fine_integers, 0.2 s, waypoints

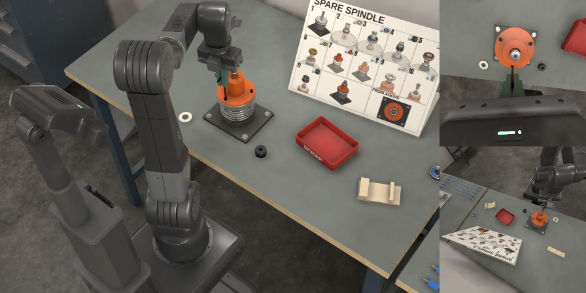R 413 126 201, 1 0 -100, 22 -98 0, 4. Base. Camera -405 -671 1349, 43 45 -78, 64 -77 -9
41344,12613,20072,-31193,-3423,-118,437,0,0,0

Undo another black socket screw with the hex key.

41278,12851,20242,-31269,2867,-122,19,-1,2,1
